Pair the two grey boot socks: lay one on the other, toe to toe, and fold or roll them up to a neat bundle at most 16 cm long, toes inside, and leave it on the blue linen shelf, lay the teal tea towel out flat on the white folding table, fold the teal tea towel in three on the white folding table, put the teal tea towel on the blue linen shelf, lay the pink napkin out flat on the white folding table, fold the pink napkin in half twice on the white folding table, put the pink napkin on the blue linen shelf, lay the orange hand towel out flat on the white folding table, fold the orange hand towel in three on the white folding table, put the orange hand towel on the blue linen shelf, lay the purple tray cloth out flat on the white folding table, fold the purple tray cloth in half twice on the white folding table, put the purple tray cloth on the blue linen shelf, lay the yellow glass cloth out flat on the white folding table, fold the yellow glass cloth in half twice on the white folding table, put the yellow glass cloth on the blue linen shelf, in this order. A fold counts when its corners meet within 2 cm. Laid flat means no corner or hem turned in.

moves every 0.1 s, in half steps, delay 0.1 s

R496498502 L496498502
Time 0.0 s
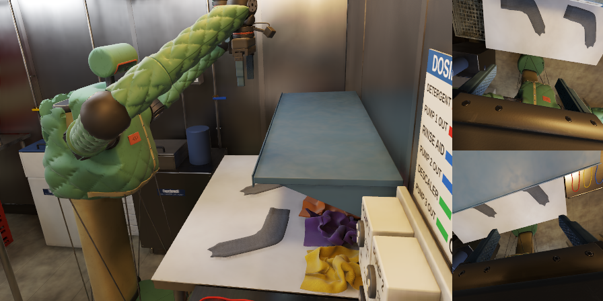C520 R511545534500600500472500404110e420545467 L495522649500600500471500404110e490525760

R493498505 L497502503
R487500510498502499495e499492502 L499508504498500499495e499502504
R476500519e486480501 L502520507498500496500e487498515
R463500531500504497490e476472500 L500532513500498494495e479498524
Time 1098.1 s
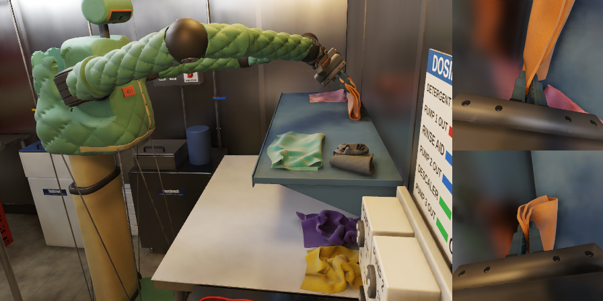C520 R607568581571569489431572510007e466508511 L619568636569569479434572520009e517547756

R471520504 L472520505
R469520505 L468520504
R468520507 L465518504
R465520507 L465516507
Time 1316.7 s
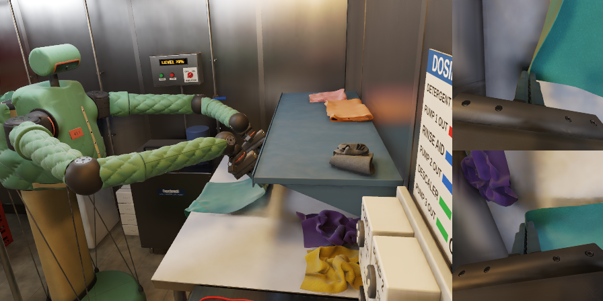C520 R523650568560579490422561512002e380600509 L537650632559579483424561521002e452607757

hold
hold
hold
hold
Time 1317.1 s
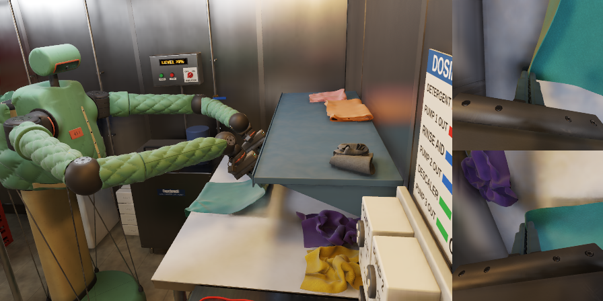C520 R523650568560579490422561512002e380600509 L537650632559579483424561521002e452607757

hold
R502500501 L500498500500500497500
R504502501500500497500 L504502498
R511506499 L511506496500500497500
R517510496500500494500 L517506496498500496500
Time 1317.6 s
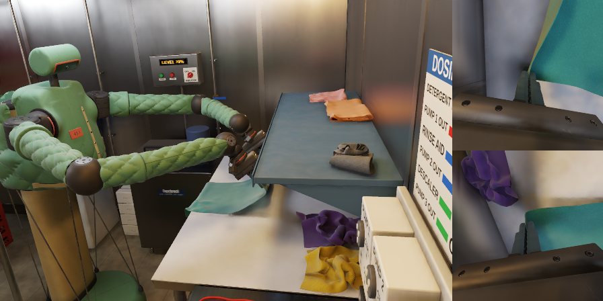C520 R525651568561579490422562512002e380601510 L538651632560578483425562521002e452607757

R524514497500500494500 L524510497500500494500
R525516498500500494500 L527512496498500493500
R527514499500500494500 L528514495498500493500
R529514496499500492500 L527514496498500493500
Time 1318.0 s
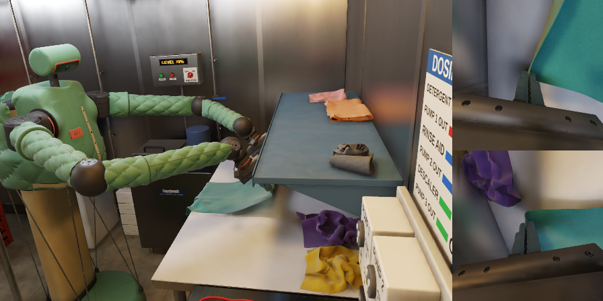C520 R530655567563577490424564511002e383603512 L544654631563576482427565521002e452609755

R529512496 L525516495498500493500
R531512495500500494500 L525516495
R527510496500500494500e527514533 L522514495498500496500e504510467
R524512494500500494500 L521514497500500494500
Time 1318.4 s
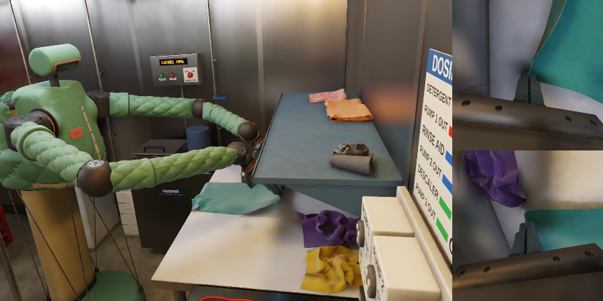C520 R538658566566574490427567511002e386606516 L550658630565574481429568520002e453612752

R525514495500500494500 L524514497500500494500
R525518498498500496500 L525518495498500496500
R527518496498500496500 L528516495498500496500
R525520495500500494500 L527518496498500496500
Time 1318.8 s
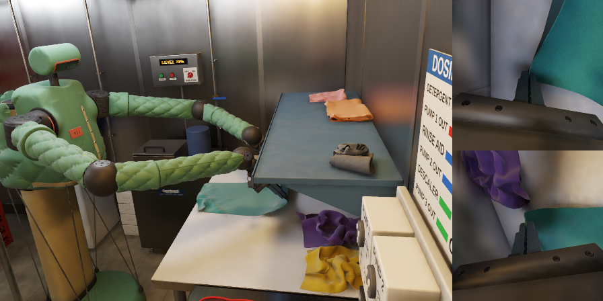C520 R544662566569572489429569511002e389608520 L556663629567572481431570520002e453613749

R524520494 L525518495498500496500
R522518495500500497500 L524516494
R520514496500500497500 L522512495500500497500
R515510497498500496500 L518510497500500497500
